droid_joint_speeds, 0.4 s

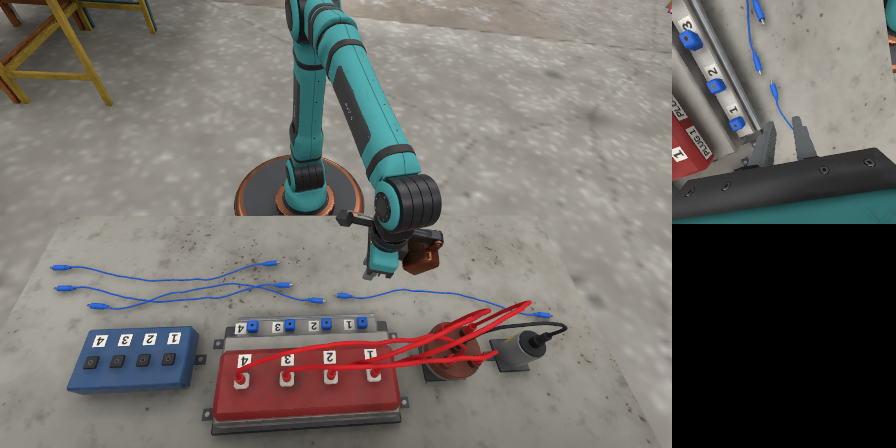R joints 8 2 99 -6 81 -65, 658 -109 128, -6 -9 -99, -85 53 0, 24. Base. Camera 892 -354 720, -50 32 -81, 44 89 8

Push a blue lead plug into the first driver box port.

[-0.10, 0.10, 0.11, -0.47, 0.02, 0.03, 0.79, 0.000, 0.000, 0.000]
